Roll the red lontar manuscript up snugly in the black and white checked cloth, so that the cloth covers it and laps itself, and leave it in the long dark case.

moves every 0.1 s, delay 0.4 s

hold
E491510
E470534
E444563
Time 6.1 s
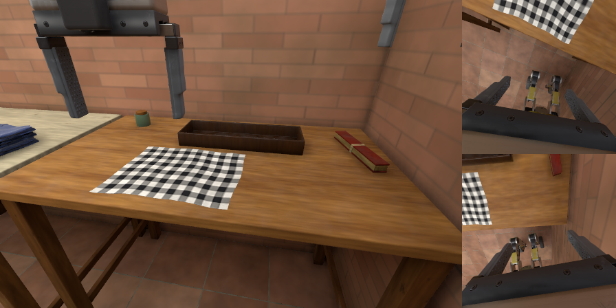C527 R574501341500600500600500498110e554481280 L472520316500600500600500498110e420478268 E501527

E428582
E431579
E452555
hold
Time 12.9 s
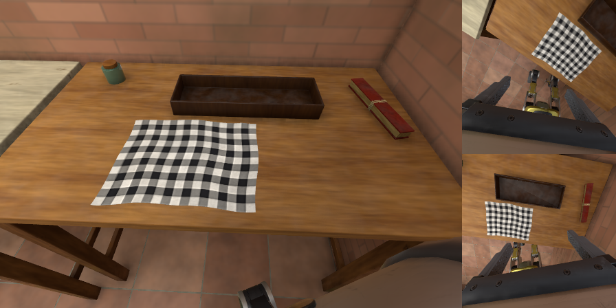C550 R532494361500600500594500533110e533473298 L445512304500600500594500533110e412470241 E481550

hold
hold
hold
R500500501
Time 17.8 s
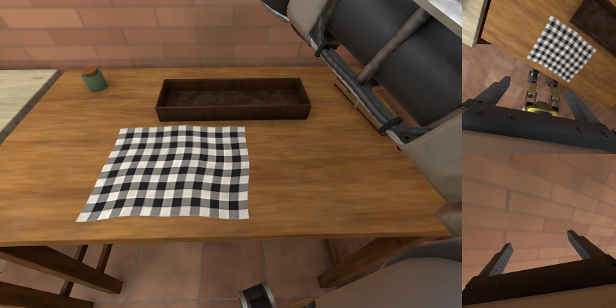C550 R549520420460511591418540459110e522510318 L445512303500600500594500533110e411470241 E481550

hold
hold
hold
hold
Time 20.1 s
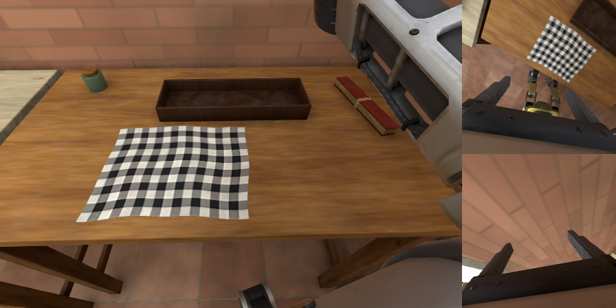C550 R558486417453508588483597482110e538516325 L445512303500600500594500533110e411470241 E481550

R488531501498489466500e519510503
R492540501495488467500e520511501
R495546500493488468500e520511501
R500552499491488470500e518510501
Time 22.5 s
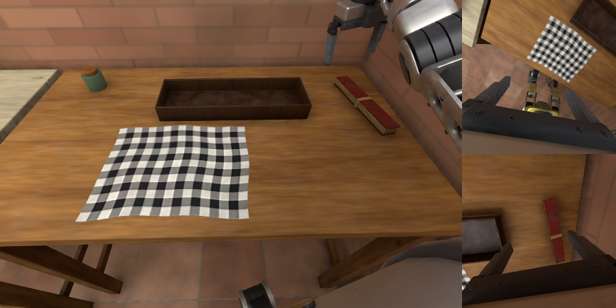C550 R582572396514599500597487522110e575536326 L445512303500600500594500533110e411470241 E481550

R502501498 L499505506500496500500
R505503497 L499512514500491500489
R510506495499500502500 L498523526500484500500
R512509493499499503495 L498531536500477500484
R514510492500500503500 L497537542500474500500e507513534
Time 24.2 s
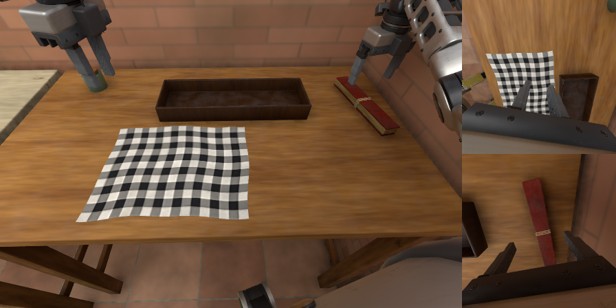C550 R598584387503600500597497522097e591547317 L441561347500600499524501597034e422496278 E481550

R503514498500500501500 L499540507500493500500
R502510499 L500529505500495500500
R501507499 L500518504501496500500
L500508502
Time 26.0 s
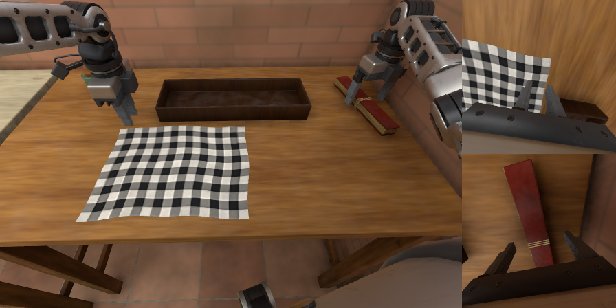C550 R601600386500600500597500522097e592553314 L441592356500600500499500600028e426519287 E481550

R500500500500500500460
R500500500500500500460
R500500500500500500460
R500500500500500500460
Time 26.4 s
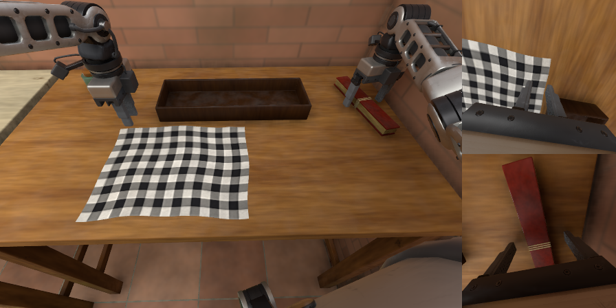C550 R601601386500600500597500523097e592554315 L441592356500600500499500600028e426519287 E481550

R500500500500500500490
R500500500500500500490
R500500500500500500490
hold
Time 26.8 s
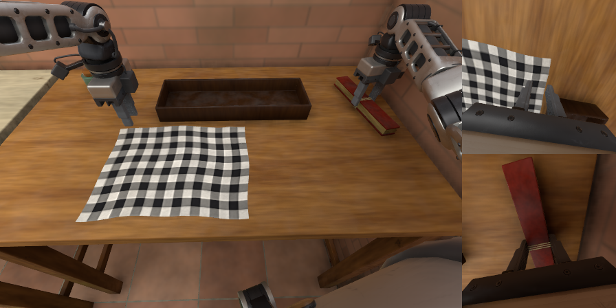C550 R601601386501600500597500523042e592554315 L441592356500600500499500600028e426519287 E481550

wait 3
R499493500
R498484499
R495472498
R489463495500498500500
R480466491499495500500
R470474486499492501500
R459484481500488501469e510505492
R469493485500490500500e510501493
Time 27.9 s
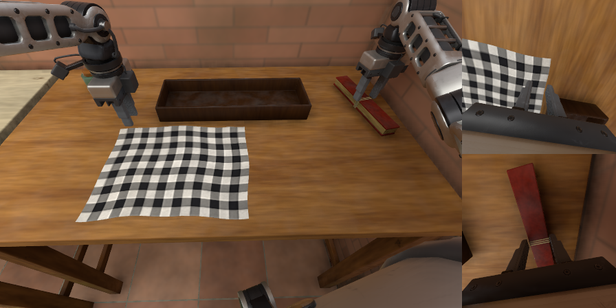C550 R600595385501600500597499522043e593552314 L441592356500600500499500600028e426519287 E481550

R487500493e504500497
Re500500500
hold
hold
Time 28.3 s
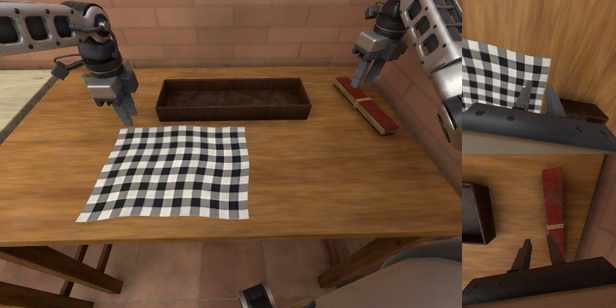C550 R587583380500600501594499534017e596553312 L441592356500600500499500600028e426519287 E481550

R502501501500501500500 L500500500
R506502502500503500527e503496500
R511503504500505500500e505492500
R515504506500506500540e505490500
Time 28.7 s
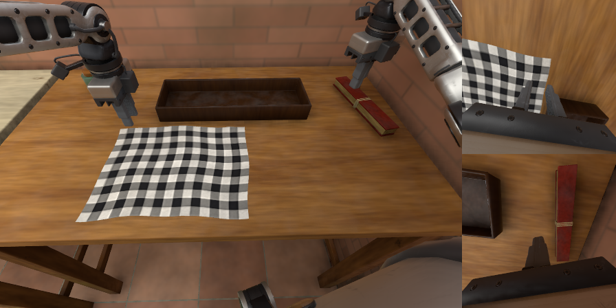C550 R584583378501600500593499537000e597553312 L441592356500600500499500600028e426519287 E481550

R518506508500507501540
R520509509500507501540
R521515509500506500530
R521519509501504500500
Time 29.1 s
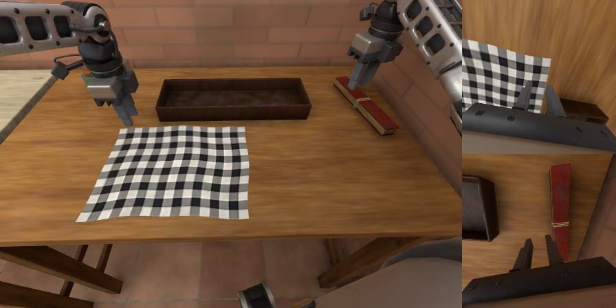C550 R587584379501600500595499532038e598551312 L441592356500600500499500600028e426519287 E481550

R517517507
R512513505
R506507503500500499500
hold
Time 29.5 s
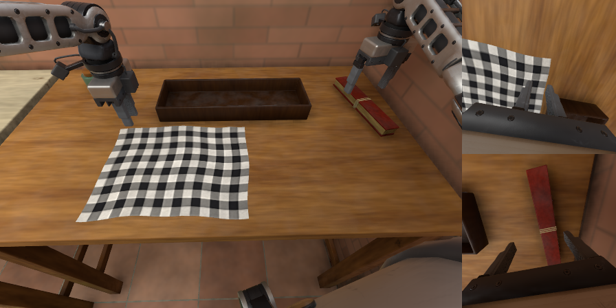C550 R596589383500600500597500523096e597549313 L441592356500600500499500600028e426519287 E481550

hold
hold
R500502500
R500506500
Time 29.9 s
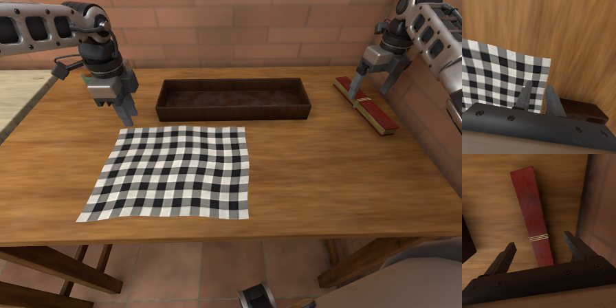C550 R600593385500600500597500523096e596549314 L441592356500600500499500600028e426519287 E481550

R500511501
R500515501
R500517501
R500516501
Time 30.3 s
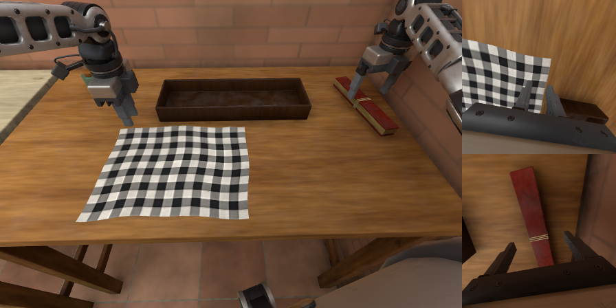C550 R600594385500600500597500523096e596549314 L441592356500600500499500600028e426519287 E481550

R500509501
hold
hold
R500500500500501500460
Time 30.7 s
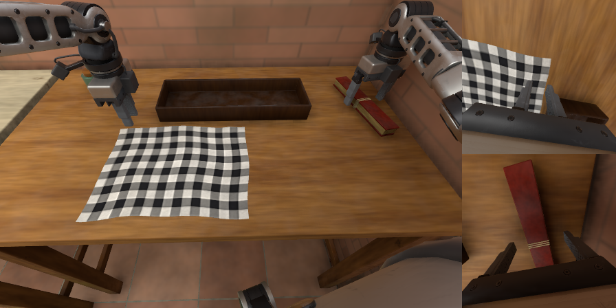C550 R600600385500600500597500523096e595551314 L441592356500600500499500600028e426519287 E481550

R500500500500501500460
R500500500500500500460
R500500500500500500460
R500500500500500500460
R500500500500500500490
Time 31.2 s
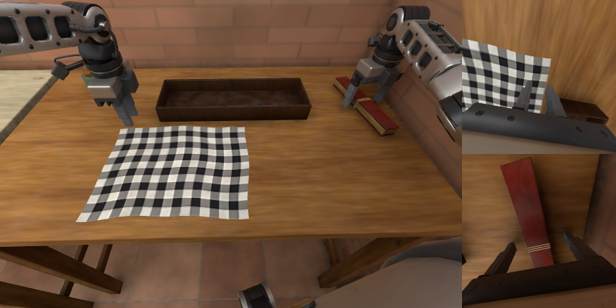C550 R600602386500600500598500522088e594552314 L441592356500600500499500600028e426519287 E481550

R500500500500500500490
R500500500500500501490
hold
hold
hold
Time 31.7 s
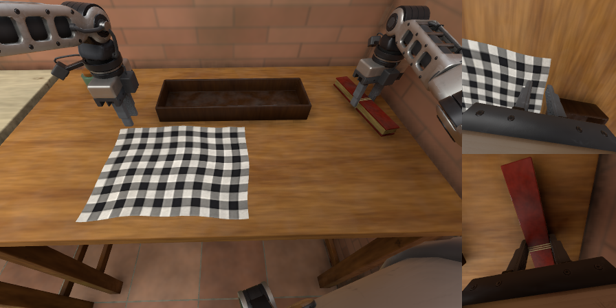C550 R600602386500600500598500522042e594552314 L441592356500600500499500600028e426519287 E481550

hold
R499493499
R498485499
R495472497500499500500
R490463496500498500500
R480464492500496500500
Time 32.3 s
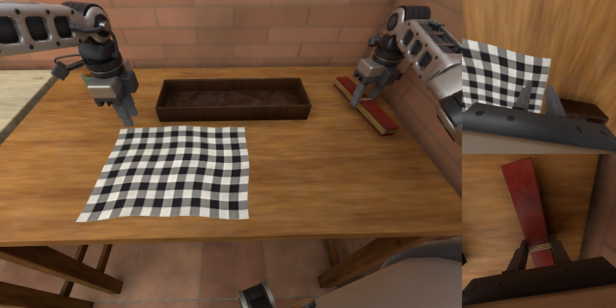C550 R600602386500600500598500522042e594552314 L441592356500600500499500600028e426519287 E481550

R470472486500492500500
R459483481500487500500e509504492
R450491477500484500500e511499492
R444496474499483500500e510493494
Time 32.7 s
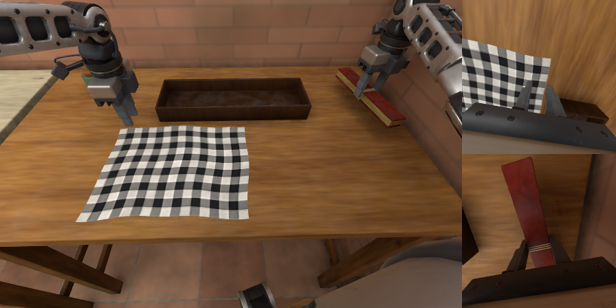C550 R598591384500600500597500523042e596549313 L441592356500600500499500600028e426519287 E481550

R441498473499482501500e505491499
R441498474499482501500e500491503
R441498474499482501500e493493508
R441498473500482501500e488495511
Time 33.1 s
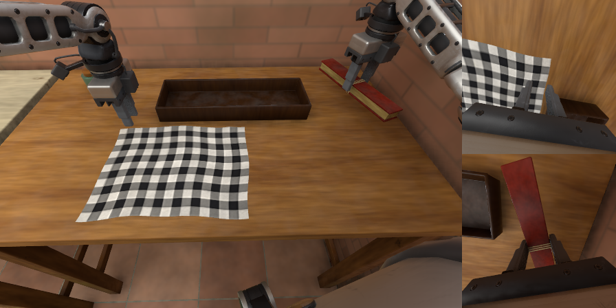C550 R584583378500600501593500537042e600550310 L441592356500600500499500600028e426519287 E481550

R441499473500481500500e484495513
R441500474500481500500e478496516
R441501474499482501500e474497517
R442502474499482501500e470494518
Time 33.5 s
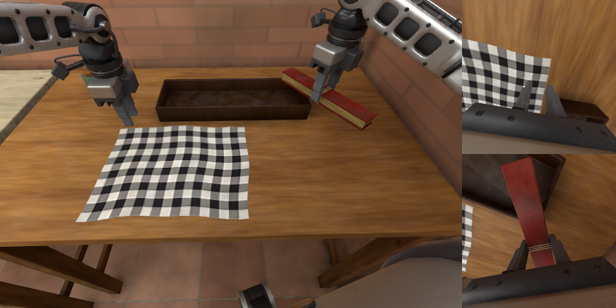C550 R556582365500600500578500562042e600546311 L441592356500600500499500600028e426519287 E481550

R442503474500482500500e465499517
R442504474500482500500e460502516
R442505474500482500500e458496515
R443505475500482501500e455493513
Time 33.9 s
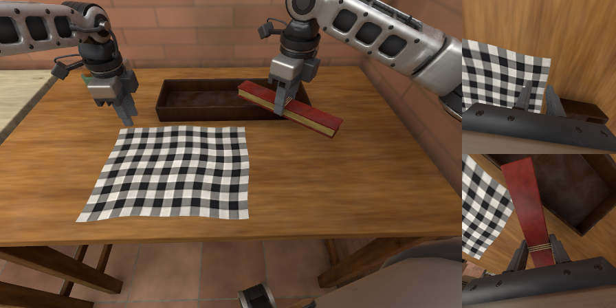C550 R531582354500600500558500581042e591545318 L441592356500600500499500600028e426519287 E481550

R443505475500482501500
R445506475500483501500
R447507476500484500500
R457511480500487500500
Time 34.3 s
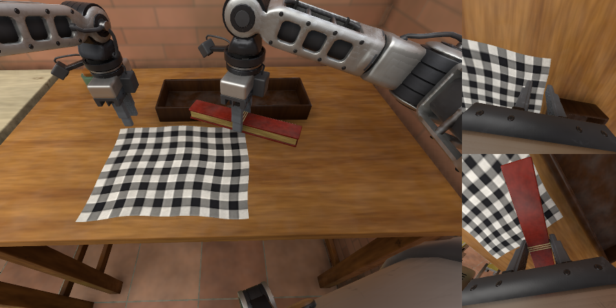C550 R509584344500600500537500593042e574543325 L441592356500600500499500600028e426519287 E481550

R467516485500491501500
R480522491500495501500
R489525495
R494524497
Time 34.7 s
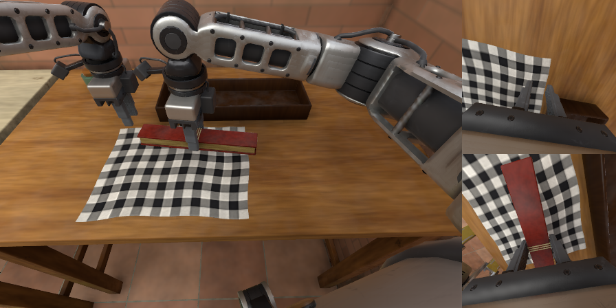C550 R482587331500600500509500600042e553544327 L441592356500600500499500600028e426519287 E481550

R496520499
R498512499
hold
hold
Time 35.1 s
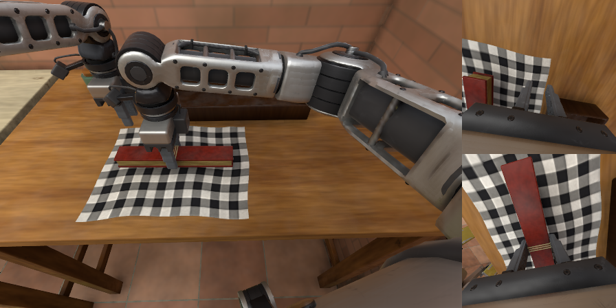C550 R472596327500600500500500600042e544548325 L441592356500600500499500600028e426519287 E481550

hold
R500500500500500500516
hold
hold
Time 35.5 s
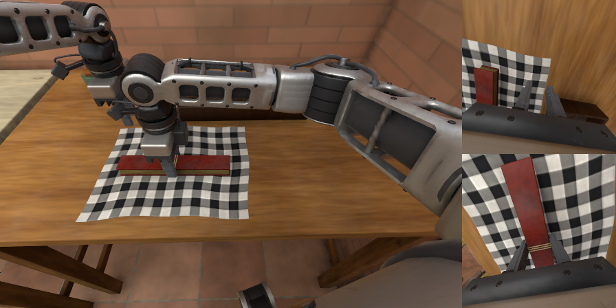C550 R471601326500600500500500600042e543551324 L441592356500600500499500600028e426519287 E481550

hold
R500497500
R501492500
R504487504 L500501500
R510484510 L500502500
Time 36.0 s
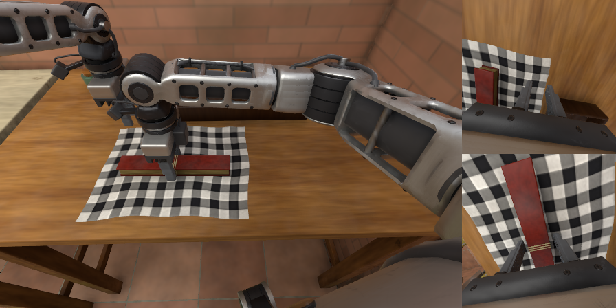C550 R471601326500600500500500600058e543551324 L441592356500600500499500600028e426519287 E481550

R518487518500500500493 L500504500
R528495528e524491505 L500506500
R534502534500500500489 L500507499
R537505537 L501507499
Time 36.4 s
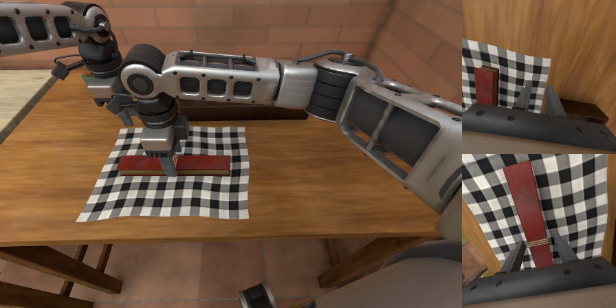C550 R472597328500600500500500600058e544550325 L441593356500600500499500600028e426519287 E481550

R537506536500500500491 L500508499
R536506536 L500509500
R530508531500500500492 L500510500
R522512523 L501513500
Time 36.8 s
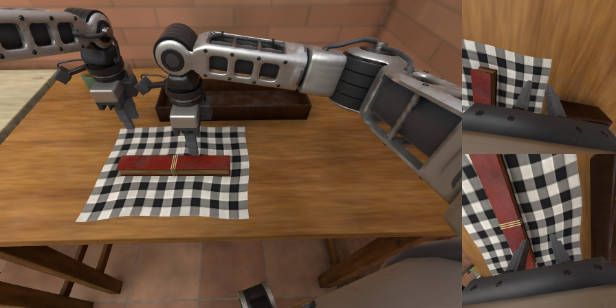C550 R484596340499600500500500600043e554546327 L441595355500600500499500600028e426520287 E481550

R513515513 L500515500
R506516506 L500516500
R501512501 L500512500
hold
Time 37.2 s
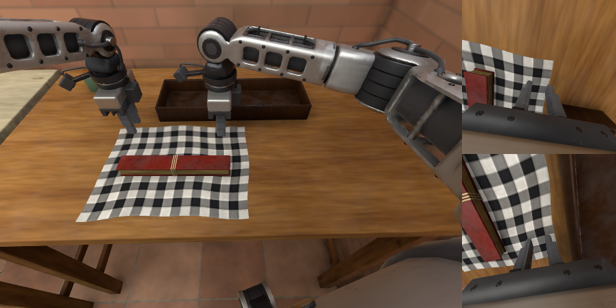C550 R498599354499600500500500600026e564546326 L441599355500600500499500600028e426522288 E481550

L500503500500500500497
hold
hold
hold
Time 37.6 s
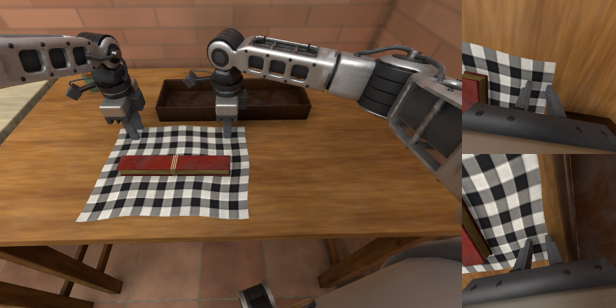C550 R501604357499600500500500600026e566549325 L441604355500600500499500600028e427526288 E481550

hold
L500503499
R500502498500500499494 L500503498500500500495
R500502497 L500502497
R500502496500500500490 L500502496499500500490
R500501495 L500502496
R500501495499500500495 L500502496500500500497
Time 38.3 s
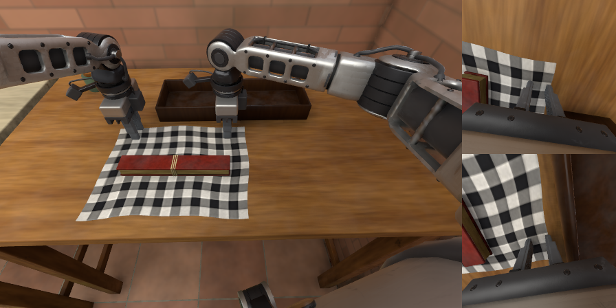C550 R501604357500600500500500600026e566549326 L441604355500600501499499600025e427526288 E481550

R500501496 L499501496
R500501497500500500503 L499501496
hold
hold
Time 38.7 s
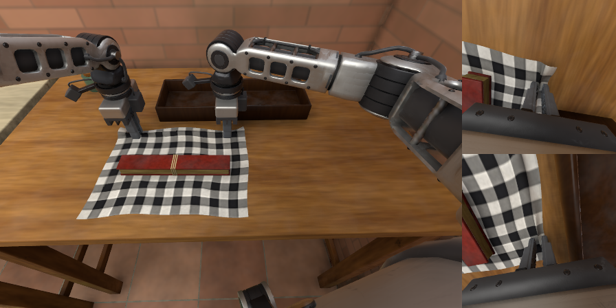C550 R501604355500600501500499600005e567549325 L441604354500600500499500600007e426525288 E481550

hold
R500501500500500500495 L500501500499500500495
hold
L500501500500500500500
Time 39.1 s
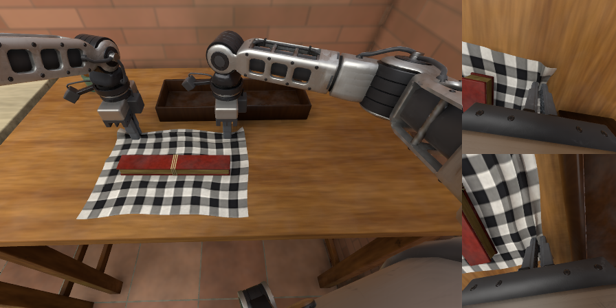C550 R501604354500600501500499600006e567549325 L441604353500600501499499600007e424524287 E481550

hold
hold
hold
R500497497 L500497497
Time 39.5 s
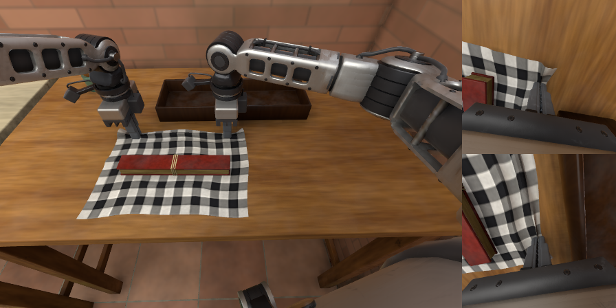C550 R501604354500600501500499600002e567549325 L441604353500600500499500600002e424524287 E481550

R500492494 L500492494
R500482488 L500483489
R500476483 L500476484
R500474478e505487502 L500473479
R500475475 L500475475
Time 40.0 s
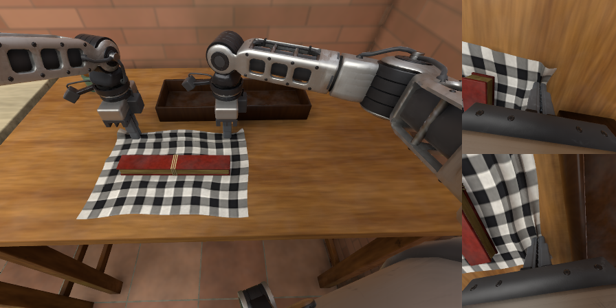C550 R501604353500600501500499600002e567549325 L441604352500600500499500600002e424523287 E481550

R500480472 L500480472
R499485470 L500485470e478485481
R500493469 L500493470e477494482
R500500470 L500500471
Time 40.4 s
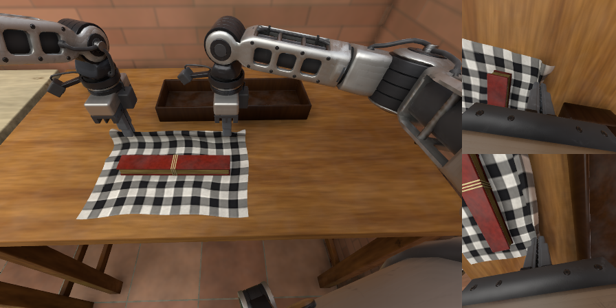C550 R501595347500600501499499600002e570545325 L441595346500600500499500600002e417513283 E481550

R500507472 L500507472
R500513473 L500512474
R500516475 L500515476e487505491
R500515478499500500510 L500515479500500500510e486511492
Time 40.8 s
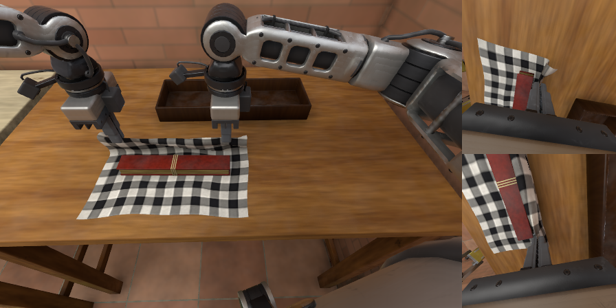C550 R501588334500600501500499600002e572543325 L441588333500600500499500600002e408506275 E481550

R500510483499500500505 L500511483500500500505
R500506487500500500507 L500506487500500500510
R499499491500500500500 L501499491
R498493494499500500524 L501494493499500500530
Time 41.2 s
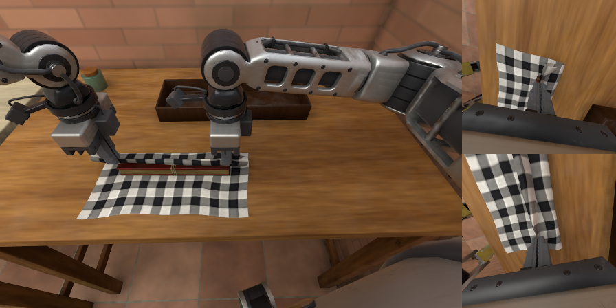C550 R501592323500600501500499600002e573547325 L441592323500600500499500600002e402506270 E481550

R496487499498500500500 L503488498
R494483506496499500508 L505485504500500500514
R492484514493500500500 L506488510
R490488520491500500504 L507494515500500500512
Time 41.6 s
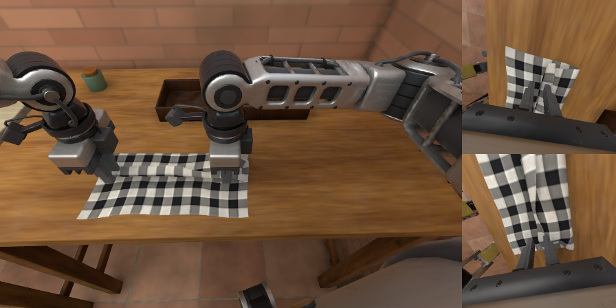C550 R501596316500600501500499600019e572549324 L441596316500600501499499600018e399507267 E481550

R489492524489500500500 L508499518
R488494525489500500504 L508501518500500500513
R490496521491500500500 L507501515
R493497514494500500500 L505501511
